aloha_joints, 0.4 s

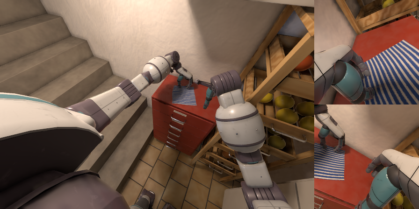R joints 38 14 -37 116 5 -104 43, 627 -16 298, 2 0 -100, 100 -7 2, 92, tips 22 3 155, 30 116 155, 6 114 154. L joints 58 20 -34 49 73 -75 -61, 825 182 150, -7 -5 -100, -38 92 -2, 33, tips 22 -32 153, 30 -85 155, 6 -85 154. Torso joints 569. Camera 93 35 812, 55 30 -78, 47 -88 0
[1.012, 0.358, -0.591, 0.861, 1.278, -1.310, -1.058, 0.28, 0.022, -0.032, 0.153, 0.030, -0.085, 0.155, 0.006, -0.085, 0.154, 0.666, 0.241, -0.640, 2.016, 0.090, -1.809, 0.744, 0.77, 0.022, 0.003, 0.155, 0.030, 0.116, 0.155, 0.006, 0.114, 0.154, 0.569]

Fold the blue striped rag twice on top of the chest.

[0.956, 0.395, -0.574, 0.966, 1.222, -1.231, -0.876, 0.29, 0.022, -0.030, 0.153, 0.030, -0.085, 0.154, 0.006, -0.085, 0.155, 0.682, 0.195, -0.761, 1.938, -0.011, -1.809, 0.933, 0.57, 0.022, 0.012, 0.154, 0.030, 0.100, 0.155, 0.006, 0.095, 0.154, 0.568]
